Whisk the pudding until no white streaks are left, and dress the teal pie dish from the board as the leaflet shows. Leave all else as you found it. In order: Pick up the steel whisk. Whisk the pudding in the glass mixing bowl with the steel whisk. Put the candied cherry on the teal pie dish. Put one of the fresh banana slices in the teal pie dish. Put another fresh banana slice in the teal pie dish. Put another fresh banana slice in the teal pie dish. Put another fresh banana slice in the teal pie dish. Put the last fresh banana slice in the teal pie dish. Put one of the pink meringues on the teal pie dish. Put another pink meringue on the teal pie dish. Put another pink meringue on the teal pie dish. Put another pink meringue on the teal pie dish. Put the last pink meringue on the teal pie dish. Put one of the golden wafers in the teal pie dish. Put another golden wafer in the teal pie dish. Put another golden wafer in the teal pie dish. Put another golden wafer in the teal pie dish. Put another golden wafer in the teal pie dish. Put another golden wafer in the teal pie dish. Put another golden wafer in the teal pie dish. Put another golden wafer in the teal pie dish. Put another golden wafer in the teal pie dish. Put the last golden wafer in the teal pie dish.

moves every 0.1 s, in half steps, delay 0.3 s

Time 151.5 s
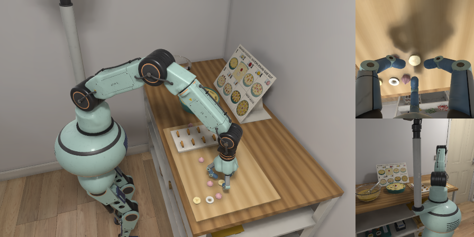C541 R547725416500600500589501455042t500471632i525514632m475514632e485611447

R502520506500498500500
R502530508
R502534508
R501526504
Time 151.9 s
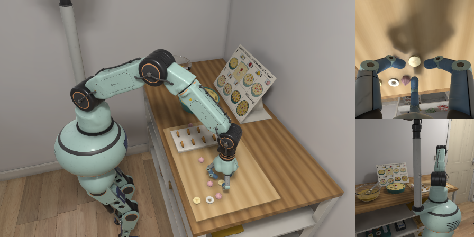C541 R547727417500600500590500455042t500471632i525514632m475514632e485611447

R500514500
R500506500
hold
hold
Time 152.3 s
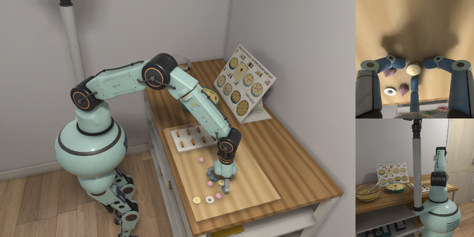C541 R548733418500600500590500456042t500471632i525514632m475514632e487615447

Rt500506500i496498500m504498500
hold
hold
Rt500503501i496498501m504498501
hold
